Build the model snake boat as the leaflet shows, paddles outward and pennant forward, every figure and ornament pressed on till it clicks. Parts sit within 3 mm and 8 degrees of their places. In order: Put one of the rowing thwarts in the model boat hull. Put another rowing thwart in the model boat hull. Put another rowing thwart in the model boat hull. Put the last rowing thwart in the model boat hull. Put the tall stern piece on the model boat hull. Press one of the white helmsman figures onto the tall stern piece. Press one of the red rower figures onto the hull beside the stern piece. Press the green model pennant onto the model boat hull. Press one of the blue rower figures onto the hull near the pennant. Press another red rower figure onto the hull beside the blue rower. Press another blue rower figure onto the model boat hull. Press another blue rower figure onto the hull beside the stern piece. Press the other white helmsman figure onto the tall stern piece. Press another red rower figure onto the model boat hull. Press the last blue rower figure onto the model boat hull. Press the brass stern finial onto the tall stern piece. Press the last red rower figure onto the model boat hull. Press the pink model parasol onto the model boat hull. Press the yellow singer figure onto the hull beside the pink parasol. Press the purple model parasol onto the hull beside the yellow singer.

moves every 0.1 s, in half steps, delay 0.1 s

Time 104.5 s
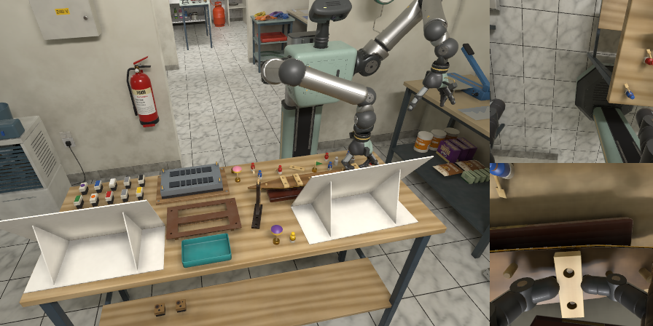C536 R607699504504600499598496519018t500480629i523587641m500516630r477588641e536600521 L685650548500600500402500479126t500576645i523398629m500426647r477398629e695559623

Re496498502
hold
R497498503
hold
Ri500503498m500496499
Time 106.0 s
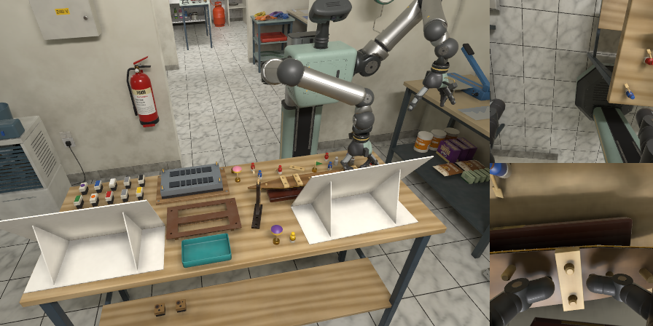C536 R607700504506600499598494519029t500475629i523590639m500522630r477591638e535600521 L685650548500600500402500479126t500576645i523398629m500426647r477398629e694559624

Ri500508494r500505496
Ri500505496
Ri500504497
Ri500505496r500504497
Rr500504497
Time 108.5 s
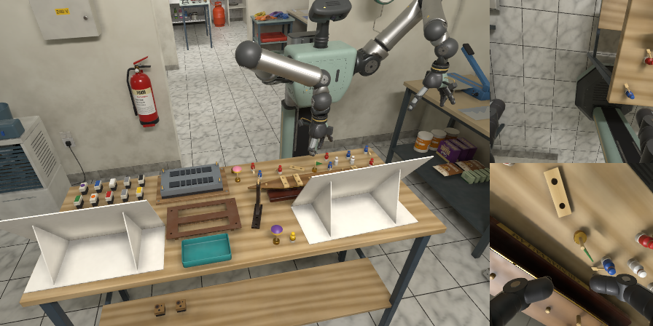C536 R565688522501600500551500586031t500475629i523602629m500524631r477602629e495587532 L685650548500600500402500479126t500576645i523398629m500426647r477398629e695559623

R447534528501476502500
R449534528501490502500
R455532523
R466528518
R477518514500498500500e486508503
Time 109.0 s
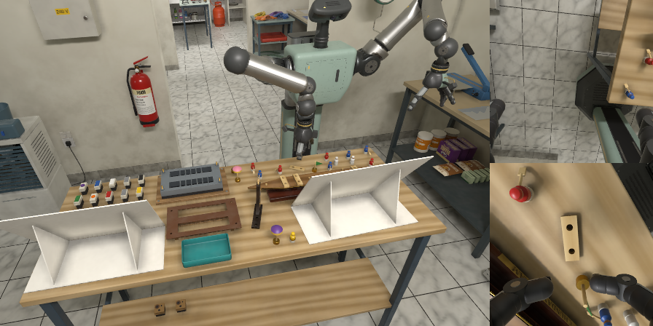C536 R552697529500600500538500593031t500475629i523602629m500524631r477602629e485593534 L685650548500600500402500479126t500576645i523398629m500426647r477398629e695559623

R486510508e493502503
R495504504
hold
hold
R498498501
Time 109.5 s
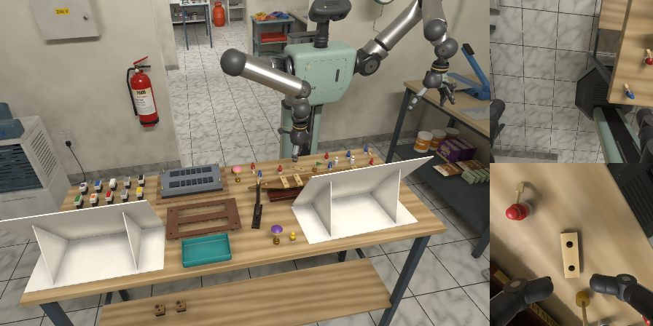C536 R549700530500600500537500593031t500475629i523602629m500524631r477602629e484593534 L685650548500600500402500479126t500576645i523398629m500426647r477398629e695559623

hold
R503498501
R506502500
R504520500
R500540500e506536482
R496550502e500552478
R496546502e501546482
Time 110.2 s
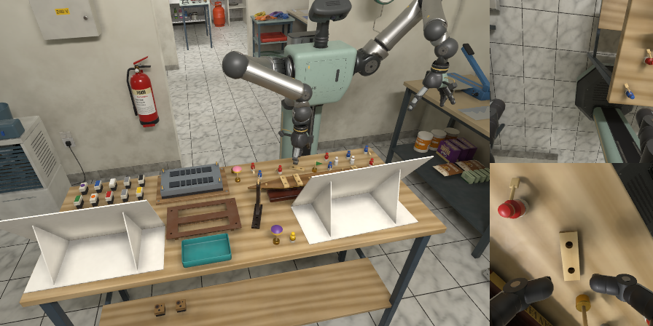C536 R550706530500600500537500593031t500475629i523602629m500524631r477602629e485600531 L685650548500600500402500479126t500576645i523398629m500426647r477398629e695559623

R498532501
R499518503
R501512502
R501512502
R499512503
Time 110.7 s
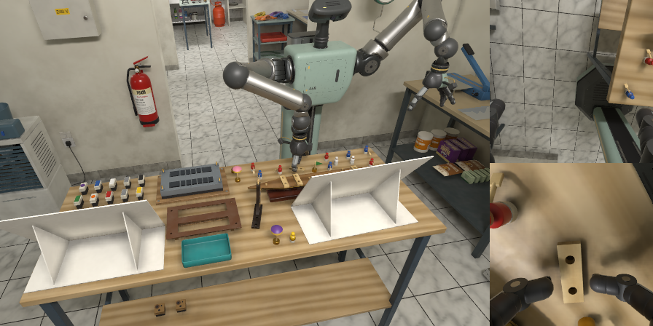C536 R550713530500600500537500593031t500475629i523602629m500524631r477602629e486605529 L685650548500600500402500479126t500576645i523398629m500426647r477398629e695559623

R499512503e498520496
R498508501e494524496
R499504503e495522498
R499504503
R499504503
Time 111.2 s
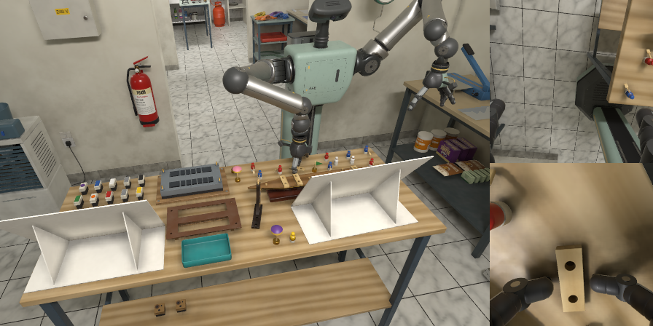C536 R550716530500600500537500593031t500475629i523602629m500524631r477602629e485609528 L685650548500600500402500479126t500576645i523398629m500426647r477398629e695559623

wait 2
Rt500502500m500498500
Rt500505500m500495500
hold
Rm500495500
Rt500503500m500495500
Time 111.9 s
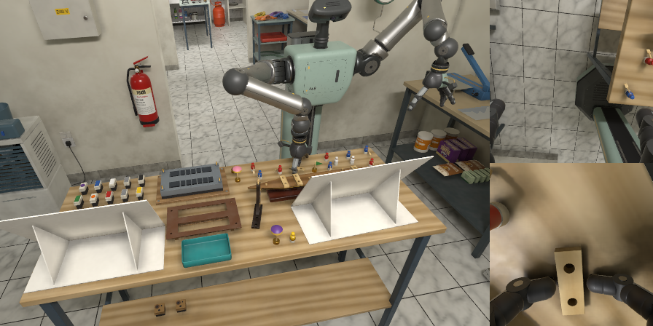C536 R550716530500600500537500593024t500478629i523602629m500520630r477602629e485609528 L685650548500600500402500479126t500576645i523398629m500426647r477398629e694559623

Rm500495500
Rt500503500m500495500
Rt500499500m500498499
Rt500501498i500495504m500496497r500496504
Ri500494505r500494505
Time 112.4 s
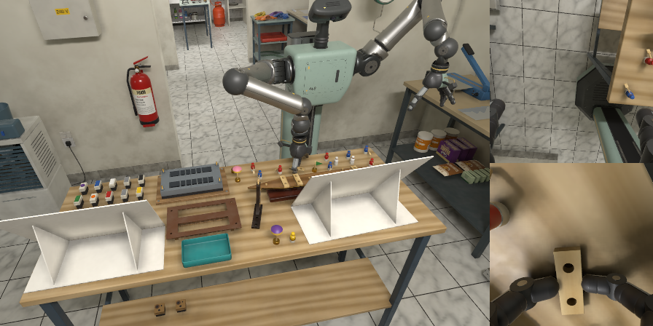C536 R550716530500600500537500593019t500479629i523602630m500516631r477602629e485609528 L685650548500600500402500479126t500576645i523398629m500426647r477398629e694559623

Rt500504498i500494505m500495498
Ri500494505r500494505
Ri500494505r500494505
Ri500494505r500494505
Rt500503499i500494505m500495498
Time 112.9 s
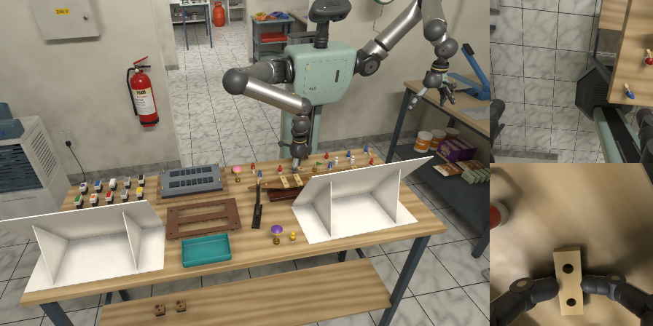C536 R550716530500600501537499593018t500480628i523597634m500516630r477597634e485609528 L685650548500600500402500479126t500576645i523398629m500426647r477398629e694559623

hold
hold
hold
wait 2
R497494499
R497488499
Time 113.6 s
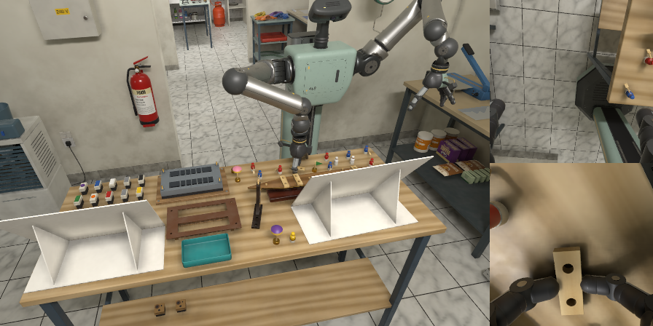C536 R550716530500600501537499593018t500480628i523595636m500516630r477595636e485609528 L685650548500600500402500479126t500576645i523398629m500426647r477398629e694559623

R501484502
R502480504
R499480503498500501500
R498480501
R498482501
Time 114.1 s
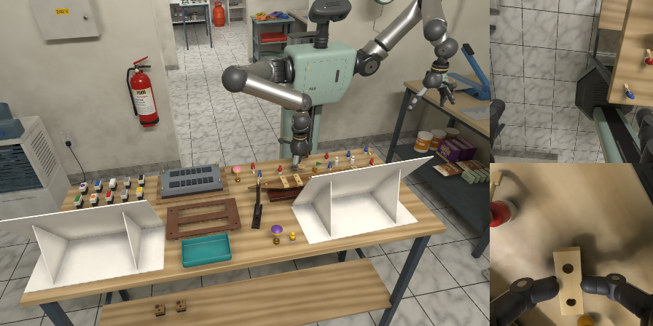C536 R550711530500600500537500593018t500480628i523591638m500516630r477592638e484606529 L685650548500600500402500479126t500576645i523398629m500426647r477398629e694559623

R499482503
R501474502
R501462502
R499452503
R497448503
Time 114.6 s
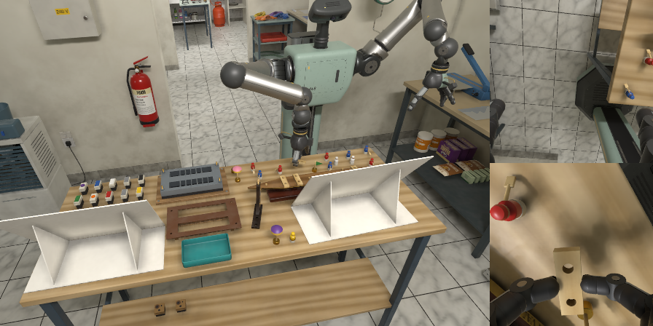C536 R550703530500600500537500593018t500480628i523591638m500516630r477592638e483602532 L685650548500600500402500479126t500576645i523398629m500426647r477398629e694559623

R499454503500504500500e495470513
R503460501500508500500
R510466494500518500500
R520472485501528502500
R534476477501532502500
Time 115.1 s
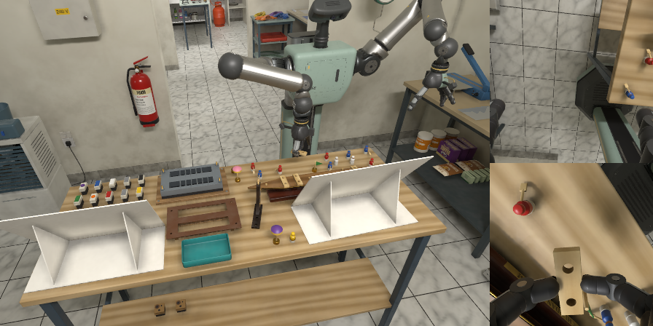C536 R552692529500600499546501589018t500480628i523591638m500516630r477592638e484595534 L685650548500600500402500479126t500576645i523398629m500426647r477398629e695559623

R544476471498532501500e551470488
R552478468498532501500e561460490
R557480466498534501500e564470487
R556486464500534500500e561488481
R555490464500532500500
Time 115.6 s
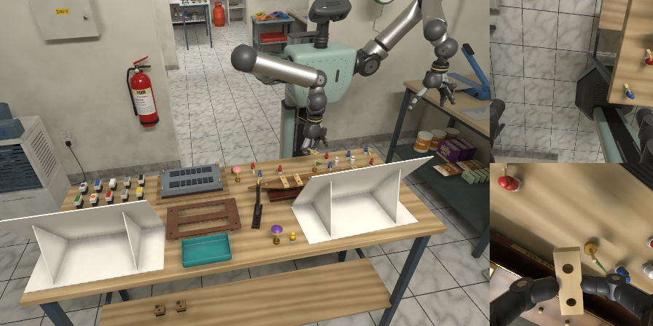C536 R565687520498600499571502570018t500480628i523591638m500516630r477592638e499588530 L685650548500600500402500479126t500576645i523398629m500426647r477398629e695559623

R553496465498532501500
R550500469497532499500
R553500465497532499500
R555502464498530501500
R556506462498532501500
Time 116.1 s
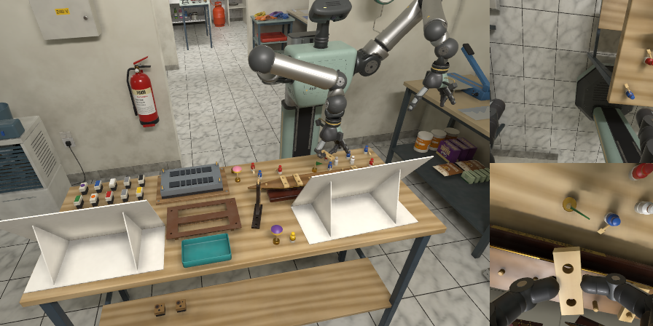C536 R580686510497600499589503545018t500480628i523591638m500516630r477592638e515590525 L685650548500600500402500479126t500576645i523398629m500426647r477398629e695559623

R555508464497532499500
R548508469497530499500e555510492
R536510477497526499500e549502499
R522514485497516499500e535500501
R510518494e522502500
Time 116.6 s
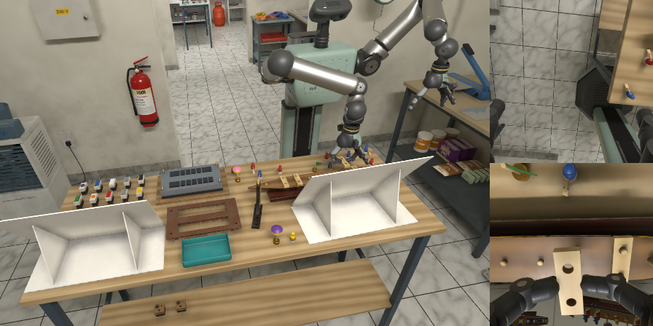C536 R593689501497600499598503519018t500480628i523591638m500516630r477592638e529592524 L685650548500600500402500479126t500576645i523398629m500426647r477398629e695559623

R502526499e512510497
R498532501
R496524502500500500500
R497514503
R497506503
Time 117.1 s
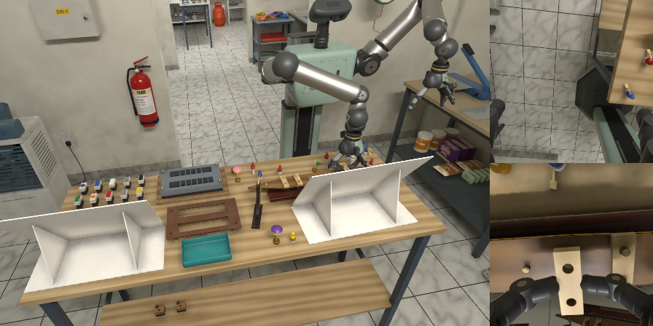C536 R594696500497600499598504518018t500480628i523591638m500516630r477592638e531595523 L685650548500600500402500479126t500576645i523398629m500426647r477398629e694559624

hold
hold
R497500503499500498500
R497500503501500497500
R497502503
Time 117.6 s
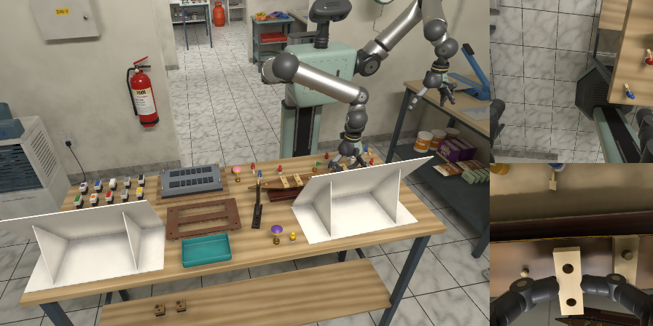C536 R594697501497600499598503518018t500480628i523591638m500516630r477592638e530595522 L685650548500600500402500479126t500576645i523398629m500426647r477398629e694559624

hold
R499502503
R498504501
R498504501499500498500
R496504502500500496500
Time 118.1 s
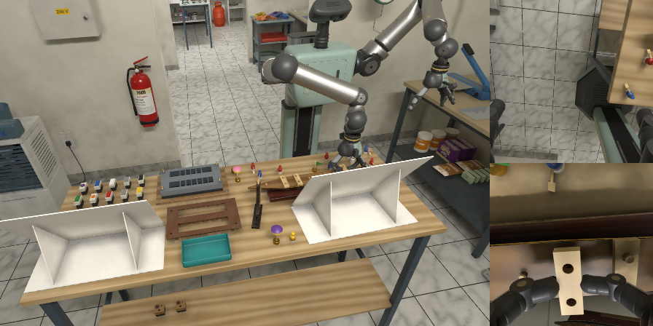C536 R594698501498600499598502518018t500480628i523591638m500516630r477592638e530596522 L685650548500600500402500479126t500576645i523398629m500426647r477398629e694559624

R496502502501500493500
R496502502501500493500
R499502503500500494500
R499504503500500496500
R496502502500500496500
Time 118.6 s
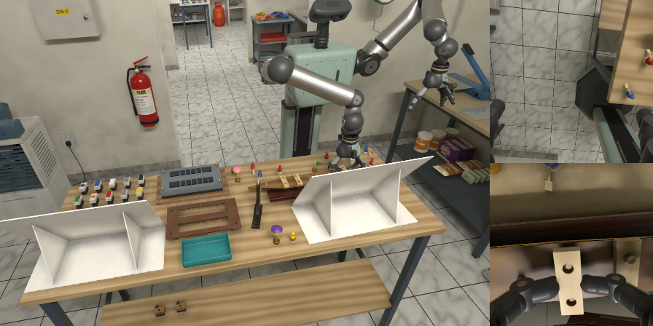C536 R594699501503600500598497518018t500480628i523591638m500516630r477592638e526598521 L685650548500600500402500479126t500576645i523398629m500426647r477398629e694559624

R496502502500500496500
hold
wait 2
Rt500502499m500496498r500499501
Rt500501500m500499500r500499500
Rt500499500m500501500r500501500
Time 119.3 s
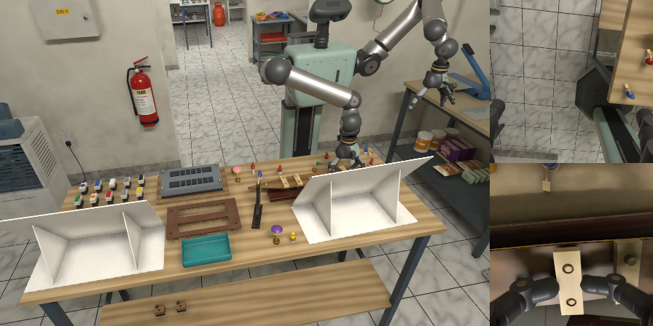C536 R594700501505600500598495518018t500480628i523591638m500516630r477592638e524598521 L685650548500600500402500479126t500576645i523398629m500426647r477398629e694559624

Rr500501499
Rt500499500m500501500r500500501
Rt500498500
Rt500496500m500503500r500500501
Rt500495500m500504500
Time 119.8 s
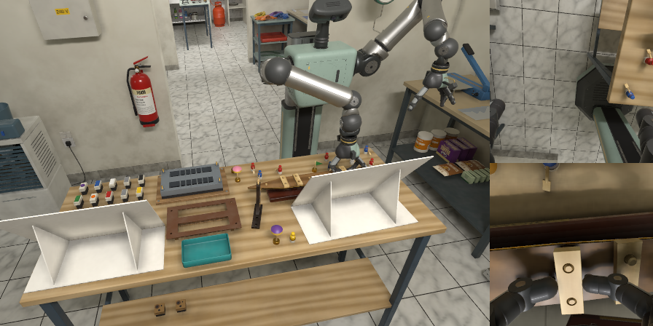C536 R594700501505600500598495518021t500478629i523591638m500517631r477591638e524598521 L685650548500600500402500479126t500576645i523398629m500426647r477398629e694559624

Rt500497500i500504497m500505500r500505496
Rt500499500i500506495r500508494
Ri500508493r500509493
Ri500507494r500507494
Ri500507494r500505496
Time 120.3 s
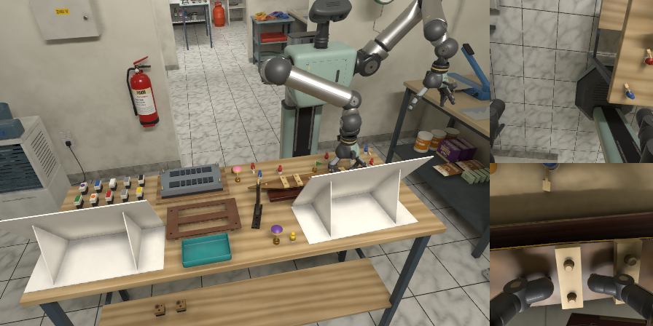C536 R594700501505600500598495518029t500475628i523594636m500522631r477598633e524598521 L685650548500600500402500479126t500576645i523398629m500426647r477398629e694559624

hold
Ri500506495r500502498
Ri500506495
Ri500506494
R498498501i500503497
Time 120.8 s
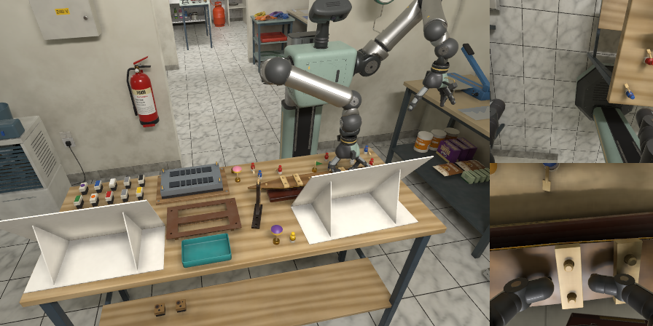C536 R594700501505600500598495518030t500475628i523600631m500523631r477602629e524598521 L685650548500600500402500479126t500576645i523398629m500426647r477398629e694559624

R498494501i500502498
R498490501i500504497
R498480501
R496470502i500502498
R497462503
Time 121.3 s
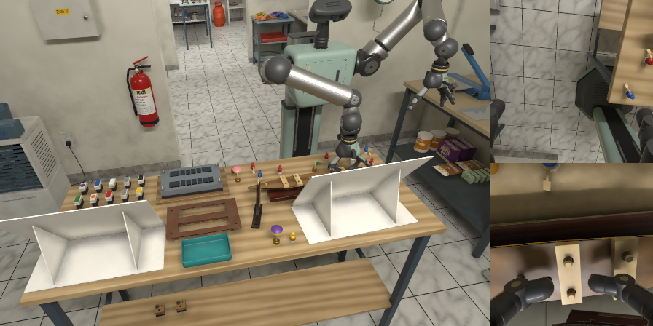C536 R594697501505600500598495518030t500475628i523603629m500523631r477602629e524596522 L685650548500600500402500479126t500576645i523398629m500426647r477398629e694559624

R499458503500498500500
R498462501500486500500
R496466500502474499500e500474511
R489468500500468500500
R485470500499466498500
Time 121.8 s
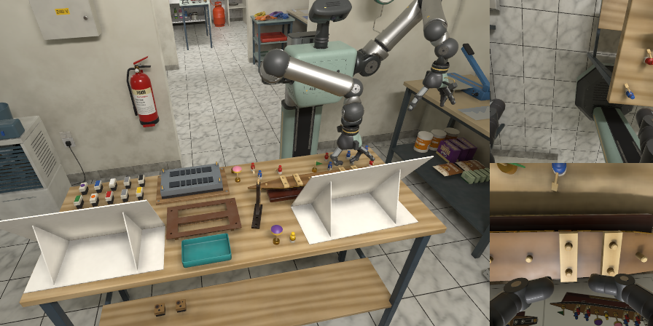C536 R594687501506600501595494531030t500475628i523603629m500523631r477602629e522590525 L685650548500600500402500479126t500576645i523398629m500426647r477398629e695559623

R480470499499464498500
R473472498500464500500
R467472499500464500500
R464472497500466500500
R459472495499464498500
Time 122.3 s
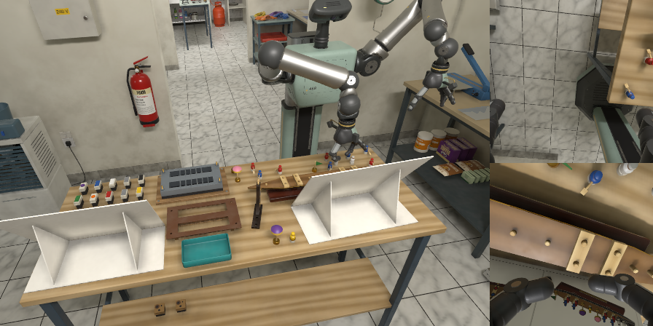C536 R587679500506600503579494561030t500475628i523603629m500523631r477602629e516584528 L685650548500600500402500479126t500576645i523398629m500426647r477398629e695559623

R455474495499464498500e473476518
R453476496500466500500
R452476494498466501500
R448478494500464500500
R446482494500464500500
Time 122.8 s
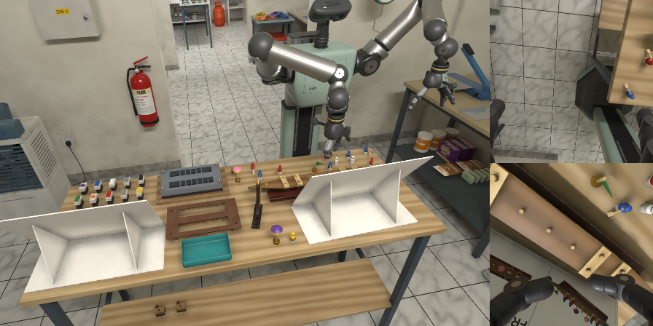C536 R575673498505600504554494584030t500475628i523603629m500523631r477602629e507579533 L685650548500600500402500479126t500576645i523398629m500426647r477398629e695559623

R445482492498466501500
R447482492498466501500
R446484490500464500500e469504509
R449488491500464500500
R450492490498464501500
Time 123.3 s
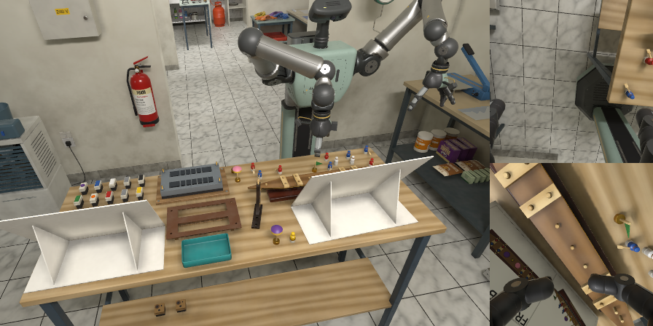C536 R561668495505600505523494597030t500475628i523603629m500523631r477602629e498577537 L685650548500600500402500479126t500576645i523398629m500426647r477398629e695559623

R452492489497464499500
R454492489497464499500
R454494489498464501500
R458496487498464501500
R462500486498464501500
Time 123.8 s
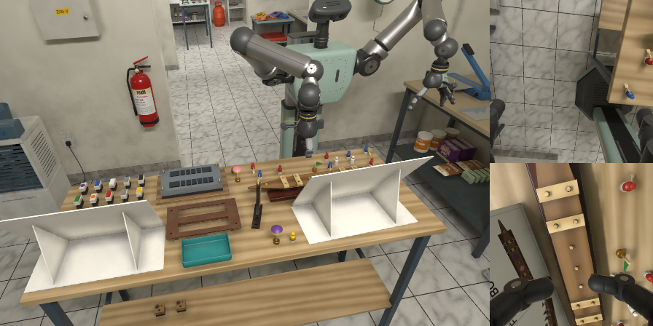C536 R548667492503600505489496599030t500475628i523603629m500523631r477602629e493576541 L685650548500600500402500479126t500576645i523398629m500426647r477398629e695559623

R462500486498466501500e488512498
R461498484498466501500
R461500484500464500500
R460498482498464501500
R462498481497464499500
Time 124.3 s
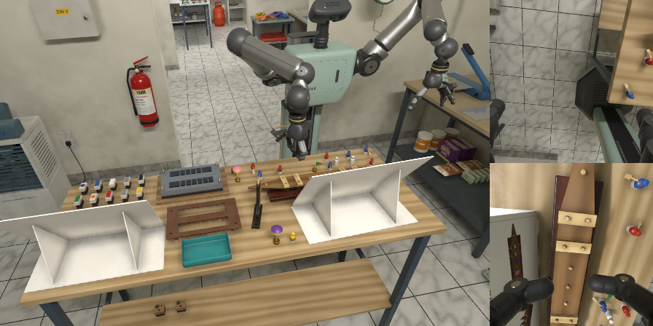C536 R537667487502600505456497590030t500475628i523603629m500523631r477602629e490577542 L685650548500600500402500479126t500576645i523398629m500426647r477398629e694559623

R464498480497464499500e495506498
R462500481498464501500e492512492
R462502481498466501500
R463502479498466501500
R463500479497464499500e500508494
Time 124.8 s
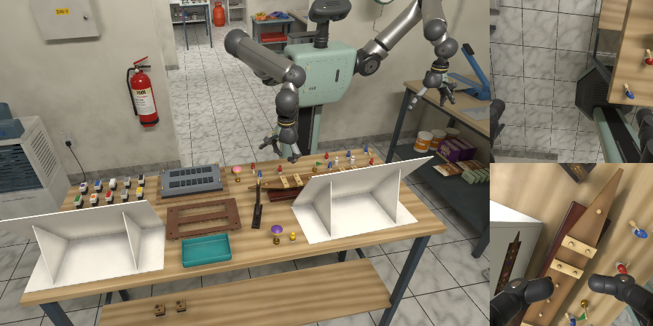C536 R527668480501600504429498570030t500475628i523603629m500523631r477602629e488578541 L685650548500600500402500479126t500576645i523398629m500426647r477398629e695559623

R462500477497464499500e494516492
R462502477496464502500
R464504476496466502500
R463504474498464501500e502512490
R463504474497464499500e501518487
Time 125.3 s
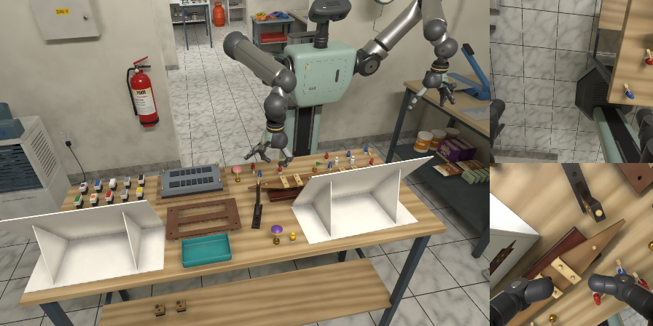C536 R517669473500600502409500542030t500475628i523603629m500523631r477602629e488581540 L685650548500600500402500479126t500576645i523398629m500426647r477398629e695559623

R463504474497466499500e502514490
R463504474498472501500e505516487
R466504475498478501500e506520482
R471506477498488501500
R477504481
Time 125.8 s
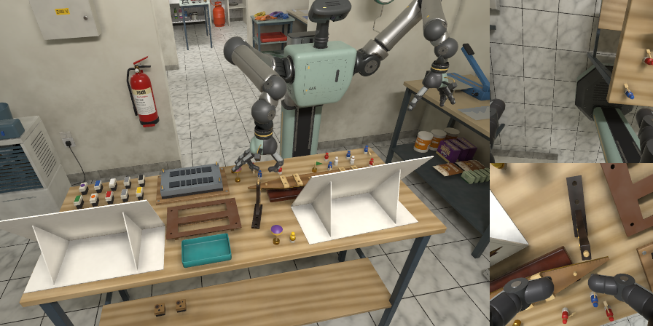C536 R507670465501600500401501517030t500475628i523603629m500523631r477602629e488585537 L685650548500600500402500479126t500576645i523398629m500426647r477398629e695559623

R485502489
R491500495
hold
hold
hold
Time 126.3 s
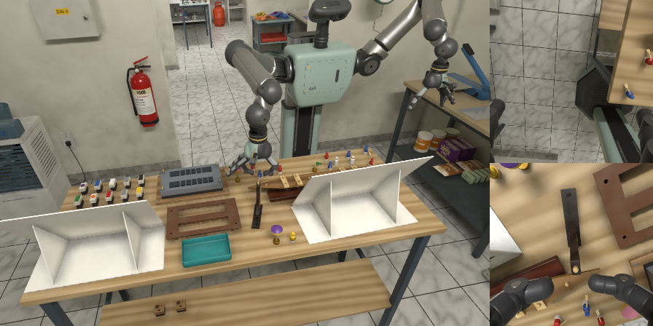C536 R505671463500600500401500517030t500475628i523603629m500523631r477602629e489586536 L685650548500600500402500479126t500576645i523398629m500426647r477398629e695559623

hold
hold
R502498504
hold
R501496502
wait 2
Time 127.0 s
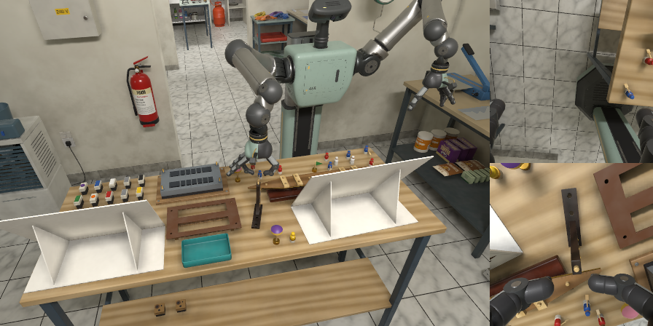C536 R505671463500600500401500517030t500475628i523603629m500523631r477602629e489586536 L685650548500600500402500479126t500576645i523398629m500426647r477398629e695559623

Rt500500501
Rt500495507m500506506
Rt500480516m500522515
Rt500463517m500540516
Rt500456510m500544509
Rt500469504
Rt500479498
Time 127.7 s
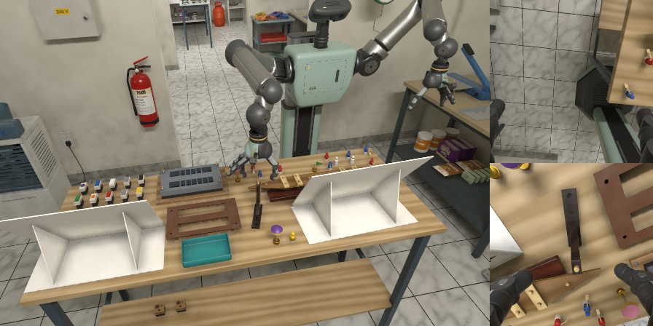C536 R505671463500600500401500517109t500438647i523603629m500565648r477602629e489586536 L685650548500600500402500479126t500576645i523398629m500426647r477398629e695559623

Rt500491498m500505499
hold
R502500504t500500499m500498500
R500504504t500505500m500494500
R498506505500498500500t500508500m500491500
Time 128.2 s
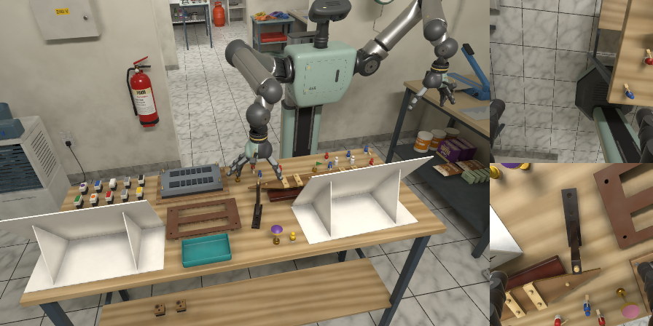C536 R505671463500600500401500517126t500426645i523603629m500572647r477602629e489586536 L685650548500600500402500479126t500576645i523398629m500426647r477398629e695559623

R498506505t500510500m500490500
R500508504t500510500m500490500
R499508503t500508500m500489500
R497506503500498500500t500507500m500489500
R498506505t500506500m500489500
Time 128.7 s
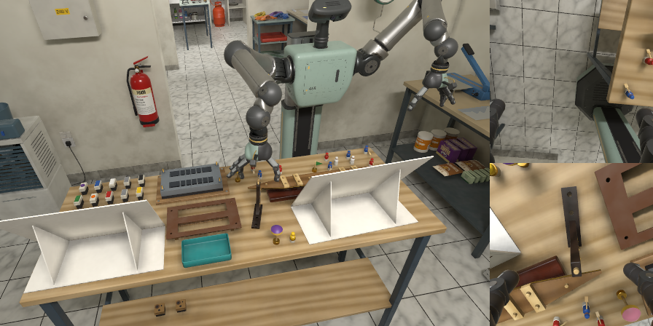C536 R505673463500600500401500516100t500439646i523603629m500557647r477602629e488587536 L685650548500600500402500479126t500576645i523398629m500426647r477398629e695559623

R498508505t500506499m500489500
R498508505t500507499m500489500
R500506504500498500500t500508499m500489500
R500506504t500508500m500488500
R500508504t500509500m500488500e494512496
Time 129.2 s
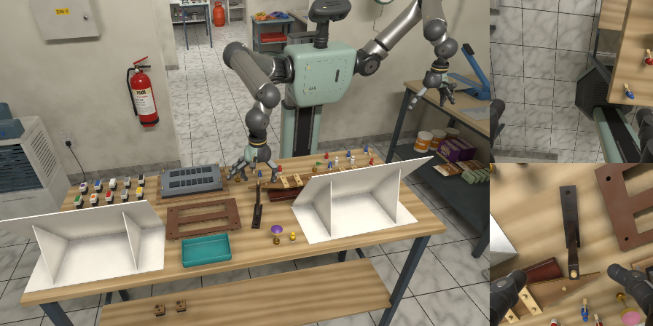C536 R504676464500600500401500514075t500448645i523603629m500541647r477602629e487588536 L685650548500600500402500479126t500576645i523398629m500426647r477398629e695559623

R500508504498498501500t500509500m500488500e492516497
R498506505t500509500m500489500e494514496
R498506505t500509500m500494500
R500506504t500510500m500495500
R500508504500498500500t500511500
